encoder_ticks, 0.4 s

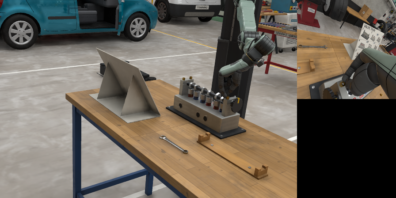R joints -7 57 47 -38 -105 88, 795 -34 1046, 1 0 -100, 0 -100 0, 0, tips 12 58 142, 23 62 148, 8 54 75, -14 52 68. Torso joints 703. Base. Camera 2314 -57 1549, -92 -20 -35, -23 97 7
1963,2694,2587,1610,848,3046,0,12,58,142,23,62,148,8,54,75,-14,52,68,703,0,0,2048

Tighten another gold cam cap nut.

1961,2804,2352,1641,861,3233,1,20,50,147,23,61,148,8,53,81,-14,50,72,703,0,0,2048
